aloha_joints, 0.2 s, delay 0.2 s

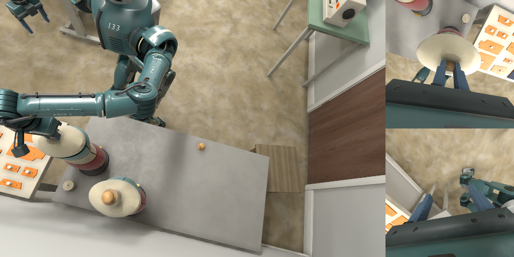R joints 116 85 -97 138 -74 101 -44, 281 -308 1047, 0 0 -100, -99 -15 0, 79. L joints 121 35 -105 72 113 -102 72, 524 237 1164, -1 1 -100, 59 -81 -1, 17. Torso joints 397. Base. Camera 432 630 1835, -35 -13 -93, -67 72 15
[2.119, 0.616, -1.830, 1.263, 1.969, -1.781, 1.261, 0.16, 2.028, 1.479, -1.688, 2.401, -1.289, 1.763, -0.774, 0.72, 0.397, 0.000, 0.000, 0.000]

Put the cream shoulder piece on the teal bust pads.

[2.122, 0.624, -1.862, 1.287, 1.978, -1.749, 1.263, 0.00, 2.027, 1.480, -1.689, 2.402, -1.291, 1.762, -0.775, 0.72, 0.398, 0.000, 0.000, 0.000]
